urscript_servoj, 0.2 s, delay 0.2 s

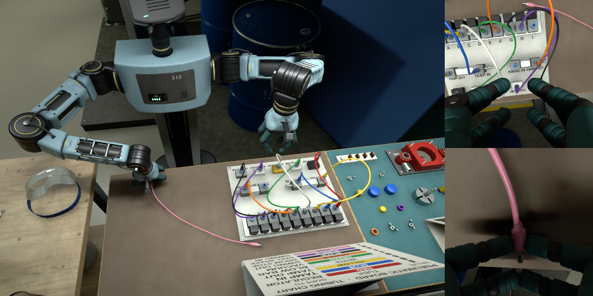R joints 94 40 -108 120 95 -78 164, 334 -112 877, -19 -2 -98, 7 -100 0, 7, tips 19 -11 109, 19 12 108, -19 6 107, -19 -7 108. L joints 117 62 -83 99 -74 112 -57, 444 297 1175, 11 -2 -99, -15 -99 0, 17, tips 19 16 131, 19 -17 131, -19 -17 131, -19 17 131. Torso joints 681. Base. Camera 853 59 1786, -56 11 -82, 16 99 3
servoj([1.6364, 0.7022, -1.8876, 2.1022, 1.6594, -1.3611, 2.8588]) # right
rq_move(240) # right
set_thumb([0.019, -0.011, 0.109]) # right
set_index([0.019, 0.012, 0.108]) # right
set_middle([-0.019, 0.006, 0.107]) # right
set_ring([-0.019, -0.007, 0.108]) # right
servoj([2.0489, 1.0747, -1.4439, 1.7339, -1.2963, 1.9628, -0.9881]) # left
rq_move(216) # left
set_thumb([0.019, 0.016, 0.131]) # left
set_index([0.019, -0.017, 0.131]) # left
set_middle([-0.019, -0.017, 0.131]) # left
set_ring([-0.019, 0.017, 0.131]) # left
set_torso([0.681])
set_base([0.000, 0.000, 0.0000])

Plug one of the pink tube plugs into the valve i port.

servoj([2.1345, 0.4078, -2.3504, 2.2529, 1.9694, -0.8623, 3.0500]) # right
rq_move(255) # right
set_thumb([0.019, -0.010, 0.108]) # right
set_index([0.019, 0.008, 0.106]) # right
set_middle([-0.019, 0.005, 0.106]) # right
set_ring([-0.019, -0.005, 0.106]) # right
servoj([2.0516, 1.0708, -1.4424, 1.7304, -1.2955, 1.9664, -0.9869]) # left
set_thumb([0.019, 0.017, 0.131]) # left
set_torso([0.679])
set_base([0.000, 0.000, 0.0001])
